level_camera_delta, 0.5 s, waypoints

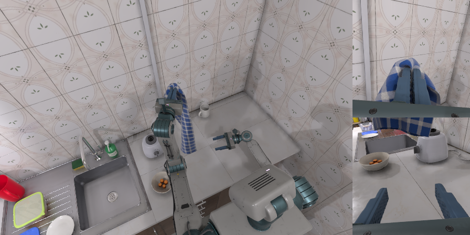R 177 1219 740, -96 25 -7, -7 0 100, 70. L -62 634 669, 18 0 98, 98 0 -18, 3. Camera 2236, -6 77 63, 100 8 0

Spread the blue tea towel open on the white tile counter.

R500500500 L501500500500500500497
